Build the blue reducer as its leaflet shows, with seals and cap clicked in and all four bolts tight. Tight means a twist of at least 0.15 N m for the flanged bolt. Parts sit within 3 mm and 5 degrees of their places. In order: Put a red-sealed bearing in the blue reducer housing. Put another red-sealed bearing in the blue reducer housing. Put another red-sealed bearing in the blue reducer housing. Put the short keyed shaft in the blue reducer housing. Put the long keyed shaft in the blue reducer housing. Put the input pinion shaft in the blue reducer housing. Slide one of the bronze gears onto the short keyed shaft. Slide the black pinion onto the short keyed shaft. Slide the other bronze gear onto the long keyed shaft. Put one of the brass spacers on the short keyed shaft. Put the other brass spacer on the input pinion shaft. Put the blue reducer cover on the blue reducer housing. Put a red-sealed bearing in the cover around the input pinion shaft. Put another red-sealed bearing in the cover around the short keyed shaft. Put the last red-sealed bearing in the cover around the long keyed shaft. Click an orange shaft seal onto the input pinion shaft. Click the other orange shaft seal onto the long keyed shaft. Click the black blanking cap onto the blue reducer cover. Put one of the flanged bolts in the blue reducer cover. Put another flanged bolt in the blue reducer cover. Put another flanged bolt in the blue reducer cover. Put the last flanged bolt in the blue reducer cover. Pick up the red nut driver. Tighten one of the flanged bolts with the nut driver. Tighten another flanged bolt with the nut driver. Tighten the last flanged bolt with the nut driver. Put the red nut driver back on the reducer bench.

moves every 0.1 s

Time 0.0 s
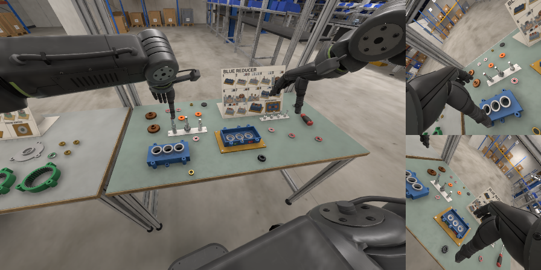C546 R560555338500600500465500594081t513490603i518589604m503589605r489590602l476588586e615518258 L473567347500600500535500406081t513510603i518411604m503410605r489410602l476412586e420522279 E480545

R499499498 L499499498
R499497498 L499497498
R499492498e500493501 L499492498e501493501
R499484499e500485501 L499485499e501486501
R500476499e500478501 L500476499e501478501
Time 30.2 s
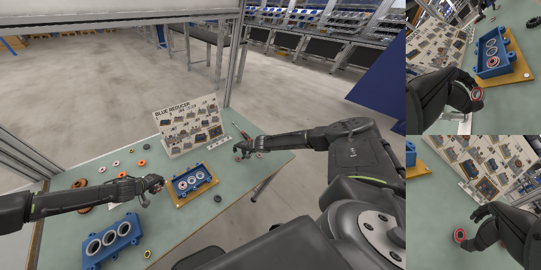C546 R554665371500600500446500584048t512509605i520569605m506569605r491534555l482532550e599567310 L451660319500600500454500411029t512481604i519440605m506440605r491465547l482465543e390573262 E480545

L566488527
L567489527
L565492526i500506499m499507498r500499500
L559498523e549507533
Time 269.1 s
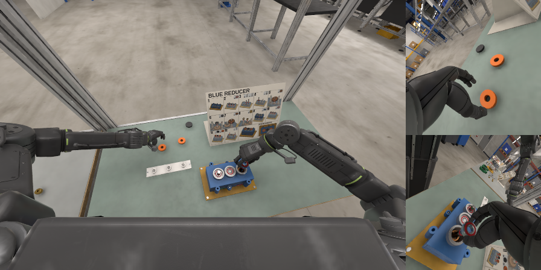C556 R544633304501600499402500482029t512518605i520560605m505560605r491536547l482535543e616593257 L442661344499600500469500405056t512495604i520427605m505426605r492466556l482467550e391568286 E500556

Re500496506
R499501499
Re503494504
hold
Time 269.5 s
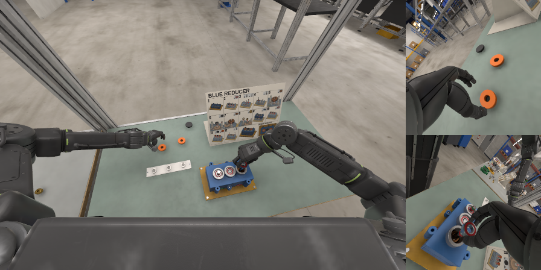C556 R543634304500600500402500480029t512518605i520560605m505560605r491536547l482535543e616592259 L442661344499600500469500405056t512495604i520427605m505426605r492466556l482467550e391568286 E500556

hold
hold
hold
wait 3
R501500498t502511497r500501500
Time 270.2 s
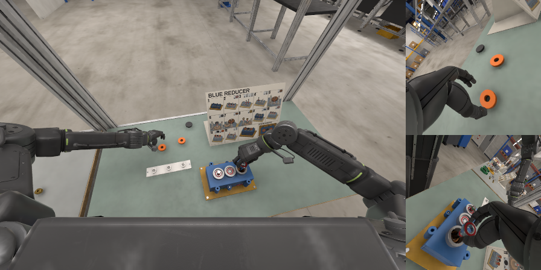C556 R543634304500600499402500480029t512518605i520560605m505560605r491536547l482535543e617591259 L442661344499600500469500405056t512495604i520427605m505426605r492466556l482467550e391568286 E500556

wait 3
R500499499
hold
hold
R502502499
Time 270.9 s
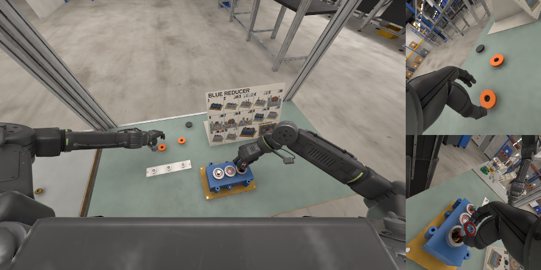C556 R543634304500600499402500480029t513518604i520560605m505560605r492536547l482535543e617590259 L442661344499600500469500405056t512495604i520427605m505426605r492466556l482467550e391568286 E500556

R504506498e503495500
R504507498e504493500
R503507498e503493502
R501506499
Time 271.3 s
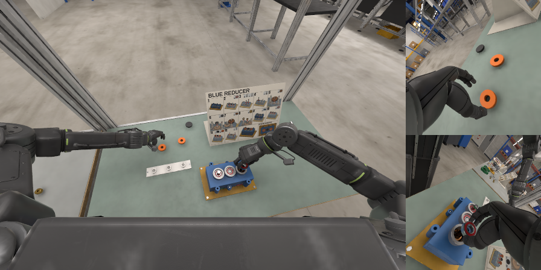C556 R544636304500600499402500480029t514518604i520560605m505560605r492536547l482535543e618589259 L442661344499600500469500405056t512495604i520427605m505426605r492466556l482467550e391568286 E500556

R501505499
R500503499
Rt500511498
hold
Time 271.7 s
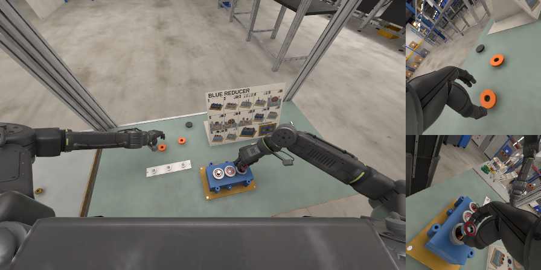C556 R544637304500600499402500480029t513518604i520560605m505560605r492536547l482535543e618589259 L442661344499600500469500405056t512495604i520427605m505426605r492466556l482467550e391568286 E500556

hold
R500507499t500509498i500496499m500496498
R500513499t500507499m500497499
R500515499t500506499i500497499
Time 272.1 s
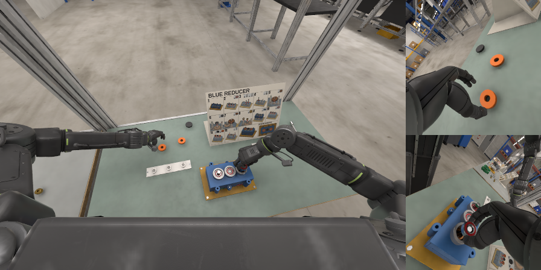C556 R544639304500600499402500480029t513518604i520561605m505560605r492536547l482535543e618589259 L442661344499600500469500405056t512495604i520427605m505426605r492466556l482467550e391568286 E500556

R500513499t500505499m500498499r500499501l500500501
R500508499i499497500
R500505499t500504500r500499501l500499501
Rm500498500r500500501l501499501
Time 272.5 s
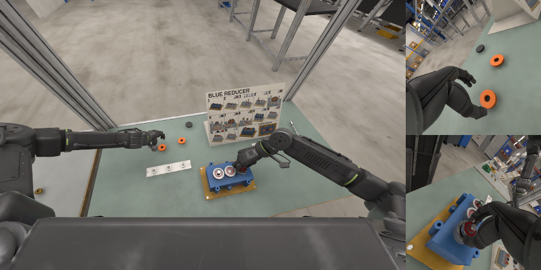C556 R544643304500600499402500480030t513518604i520561605m505560605r492535548l482535544e617591258 L442661344499600500469500405056t512495604i520427605m505426605r492466556l482467550e391568286 E500556

Rr500500501l501499501
Rt500504499i500498499r500500501
Rr500500501l500500501
hold
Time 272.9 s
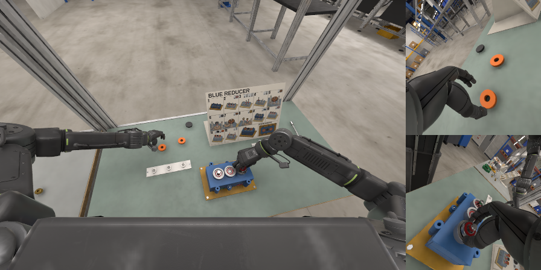C556 R544643304500600499402500480030t513518604i520561605m505560605r492535550l482534545e617591258 L442661344499600500469500405056t512495604i520427605m505426605r492466556l482467550e391568286 E500556

hold
R500501499
Rr500499501
R500502499
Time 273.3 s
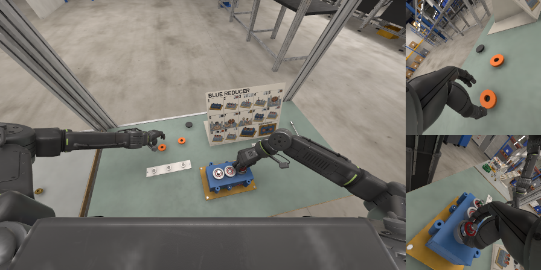C556 R544644304500600499402500480030t513518604i520561605m505560605r492535550l482534545e617591258 L442661344499600500469500405056t512495604i520427605m505426605r492466556l482467550e391568286 E500556

hold
R500501499
hold
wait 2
Rt500502500i500499500m500499500
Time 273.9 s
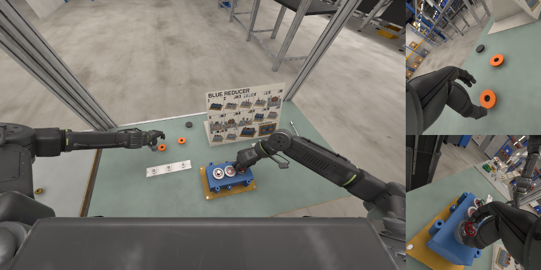C556 R544644304500600499402500480030t513518604i520561605m505560605r492534551l482534545e617591258 L442661344499600500469500405056t512495604i520427605m505426605r492466556l482467550e391568286 E500556

Rt500501500i500500501m500499500
Rt500499500i500501500m500501500
Rt500498500i500502500m500502500
Rt500497500i500503500m500503500
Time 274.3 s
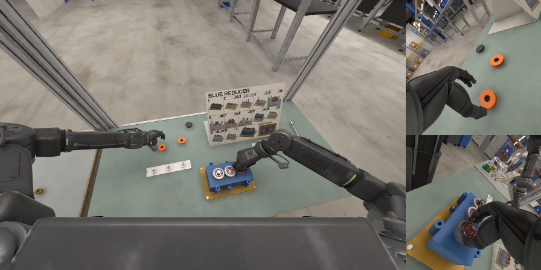C556 R544644304500600499402500480033t513516604i520562605m505562605r492534551l482534545e617591258 L442661344499600500469500405056t512495604i520427605m505426605r492466556l482467550e391568286 E500556

Rt500497500i500503500m500503500
Rm500503500r500500502l500500501
Rl500500502
Rt500499500r500500503l500500502
hold
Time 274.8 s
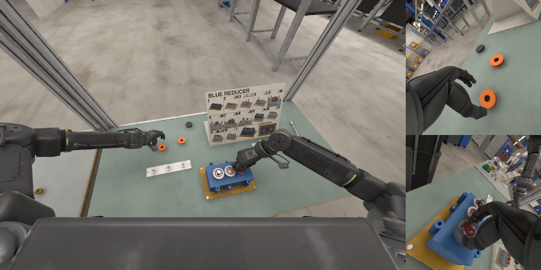C556 R544644304500600499402500480039t512513604i520565605m505566605r492534553l482534547e617591258 L442661344499600500469500405056t512495604i520427605m505426605r492466556l482467550e391568286 E500556

Rr500500502l500500501
Rl500500501
R500499499l500500501
hold
Rl501499502
hold
Rl500499501
hold
R500499499
R500494499
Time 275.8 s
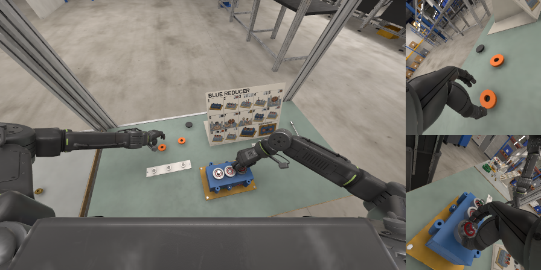C556 R544644304500600499402500480040t512513604i520565605m505566605r492534555l482533550e617591258 L442661344499600500469500405056t512495604i520427605m505426605r492466556l482467550e391568286 E500556

R500490499501500499500t500503500i500497500m500497500
R500488499t500508500i500492500m500491500
R499490499t500502500i500499500m500498500
R499493499t500505499i499498500m500498499r500500499l501500499
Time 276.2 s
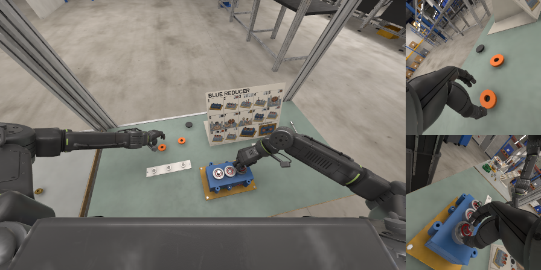C556 R544641304501600500402501480030t513518605i520560605m505560606r492534555l482533550e617590259 L442661344499600500469500405056t512495604i520427605m505426605r492466556l482467550e391568286 E500556

Rt500503500i500496500m500495500r500500501l501500500
Rt500504500i500495500m500495500
R500500499t500503500i500495500m500495500
R500502499t500504500i500497500
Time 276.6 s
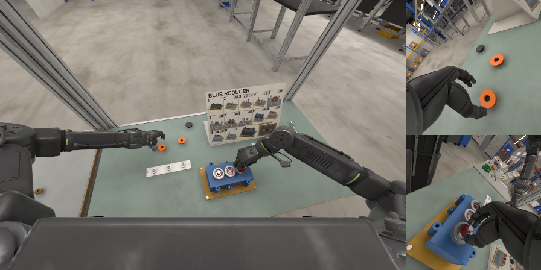C556 R544640304501600500402501480021t513522604i520556605m505555605r492534556l482533550e617590259 L442661344499600500469500405056t512495604i520427605m505426605r492466556l482467550e391568286 E500556

R500504499t500503499m500498499r500500499l500500499
R500506499t500501500i500499500m500499500r500499500l499500500
R500507499t500501500i500499500m500499500l500501500
R500508499t500502500i499498500m500499500r500500498l500500499
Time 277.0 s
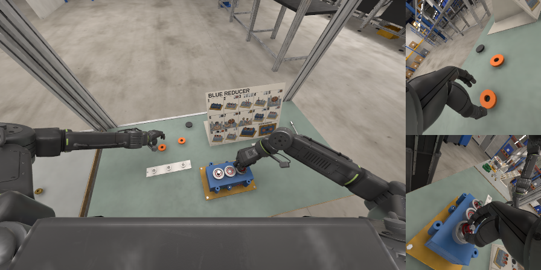C556 R544642304501600500402501480017t513524604i520554605m505554605r492533556l482533550e617590259 L442661344499600500469500405056t512495604i520427605m505426605r492466556l482467550e391568286 E500556

R500507499t500499500i500499500m500500501r500501500l501500500
R500507499t500500501m500501500
R500505499i500501500r500500501l500500501
R500500499
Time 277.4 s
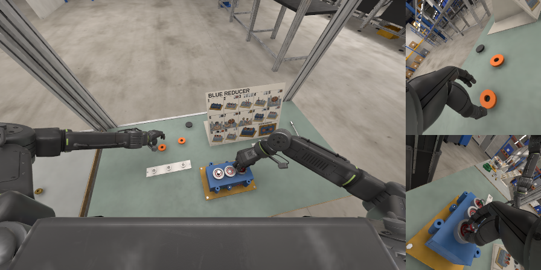C556 R544644304501600500402501480017t513525605i520554605m505554605r492534555l482533550e616591258 L442661344499600500469500405056t512495604i520427605m505426605r492466556l482467550e391568286 E500556

R500494498
R500489498
R500487499t500498499i500502500m500502500
R500489499t500492499i500508500m500507500
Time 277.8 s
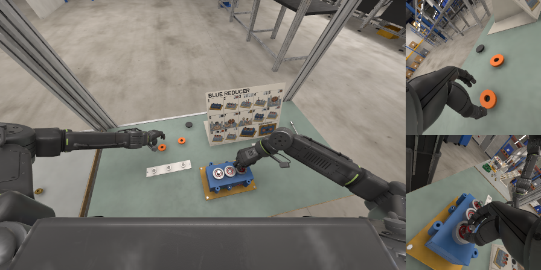C556 R544641304501600500402501480019t513524604i520555605m505556605r492534556l482533550e617590259 L442661344499600500469500405056t512495604i520427605m505426605r492466556l482467550e391568286 E500556

Rt500488500i500511500m500511500
R500496499
R500497499t500495500
hold
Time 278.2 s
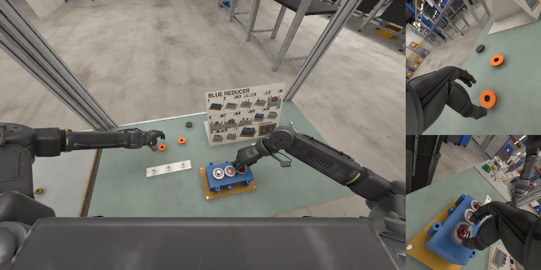C556 R544640304501600500402501480040t513513605i520565605m505566605r492534556l482533550e617590259 L442661344499600500469500405056t512495604i520427605m505426605r492466556l482467550e391568286 E500556

hold
hold
R500499499
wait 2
R501490499t500494500i500505500m500505500 L502508498
R505482499t500492500i500508500m500508500 L503516497500500499500
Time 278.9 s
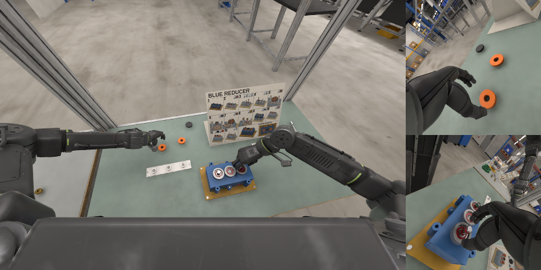C556 R544638304501600500402501480046t512510604i520568605m505569605r492534556l482533550e617590259 L442662344499600500469500405056t512495604i520427605m505426605r492466556l482467550e391568286 E500556

R516482499 L503523497
R528489499 L502524498
R538498499 L501521498
R541504499 L501516499t500496500i500503500m500503500
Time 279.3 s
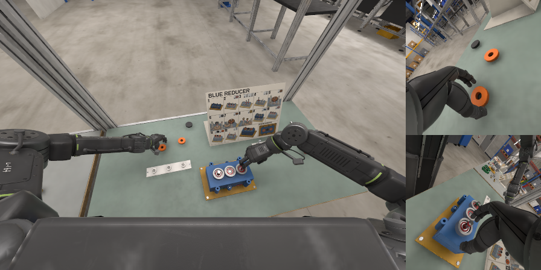C556 R553635304501600500402501480055t512506604i520573605m505574605r492534556l482533550e621584256 L443669344500600500469500405055t512495604i520427605m505427605r492466556l482467550e393574286 E500556

R535505499 L500510499t500490500i500509500m500508500
R526505499 Lt500488500i500512500m500512500
R515502499500500500500 Lt500497500i500502500m500501500r500500499
Lt501494499i500502499m500502499r500500498l500500499
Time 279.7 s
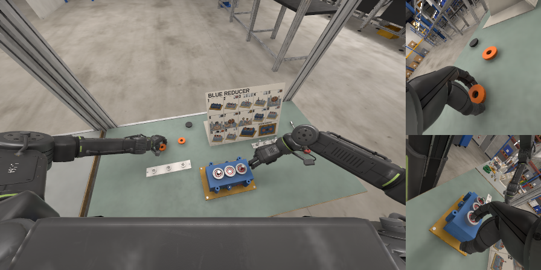C556 R561637304500600500402500480055t512506604i520573605m505574605r492534556l482533550e624578252 L443671344500600500468500405041t512487604i520434605m505433605r492466555l482467550e394576286 E500556

Lt501488499i499503500m500503499r500500497l500500498
R500500499 Li499505500m500505499l501500498
Lt500489498i499507499m500506499r500500498l501500498
Lt500489498i499508499m500508499r500500498l501500498
Lr500500498
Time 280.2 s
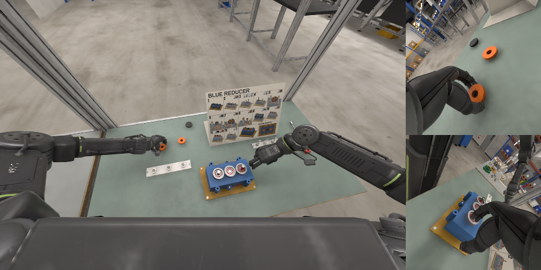C556 R561637304500600500402500480055t512506604i520573605m505574605r492534556l482533550e624578252 L443671344500600500469500405038t512485604i520435605m505434605r492466552l483467547e394576286 E500556

L500499499t501488498i500507499m500506499r500500498l500500498
L500497499
L500493499r500500498l500500498
L500486499e497489502
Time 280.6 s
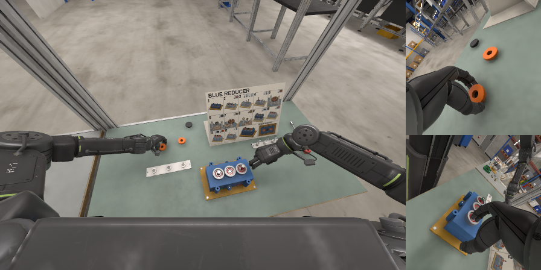C556 R561637304500600500402500480055t512506604i520573605m505574605r492534556l482533550e625578252 L443670344500600500469500405038t512485604i520435605m505435605r492467550l482467545e393575286 E500556

L500481499e495485501
L500479498r500499499l500499499e495484501
L500480498e495485500
L499485499
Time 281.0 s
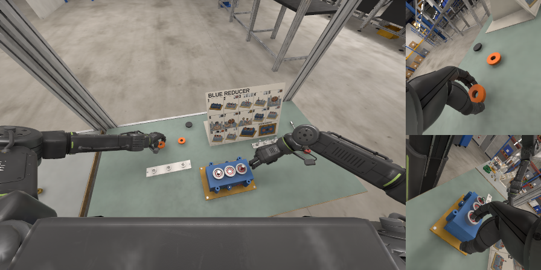C556 R561637304500600500402500480055t512506604i520573605m505574605r492534556l482533550e624578252 L443664344500600500469500405038t512485604i520435605m505435605r492466548l482466544e392571286 E500556

L500492499r499499499l500499499
hold
L500499499
hold
Lr500499499
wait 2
L501499500
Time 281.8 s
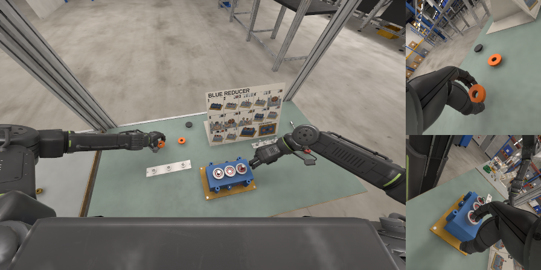C556 R561637304500600500402500480055t512506604i520573605m505574605r492534556l482533550e625578252 L443663344500600500469500405038t512485604i520435605m505435605r491464547l482465543e391569286 E500556

hold
hold
hold
hold
R500490499 L509496493501504500500
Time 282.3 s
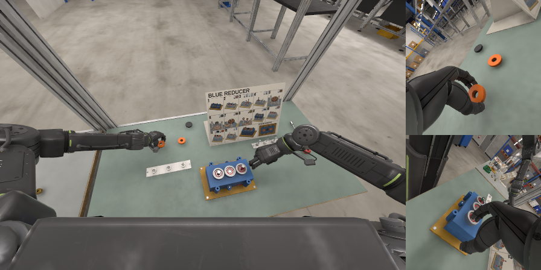C556 R561637304500600500402500480055t512506604i520573605m505574605r492534556l482533550e624578252 L443662344500600500468500405038t512485604i520435605m505435605r491464547l482465543e391569286 E500556

R500481499 L521491486501508500500
R500477499 L535485477500513500500
R500480498 L545481472500517500500
R500487498 L551479468500520500500e509489513
